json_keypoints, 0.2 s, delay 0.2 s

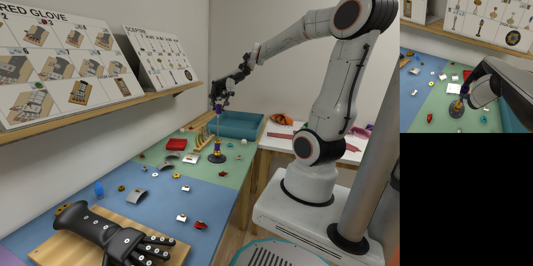R 488 -93 1061, -4 37 -93, 100 9 0, 11, tips 21 44 176, 22 87 178, 9 64 88, -14 60 79, -31 59 72. Base. Camera 39 668 1281, 55 -75 -37, -81 -59 0
{"arm": {"points": [492.1, -137.5, 1172.5, 472.5, -94.3, 1061.2, 503.3, -91.5, 1061.1], "thumb": [21.4, 43.7, 176.1], "index": [22.2, 87.4, 177.6], "middle": [9.2, 64.4, 88.4], "ring": [-14.0, 60.4, 79.4], "little": [-31.0, 59.5, 72.5]}, "base": [0.0, 0.0, 0.000]}

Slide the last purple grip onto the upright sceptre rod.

{"arm": {"points": [492.1, -137.3, 1162.2, 478.0, -93.6, 1050.9, 498.0, -91.8, 1050.9], "thumb": [23.2, 60.2, 171.2], "index": [24.7, 71.1, 172.2], "middle": [9.1, 64.5, 88.4], "ring": [-14.1, 60.2, 79.1], "little": [-30.5, 59.4, 72.5]}}
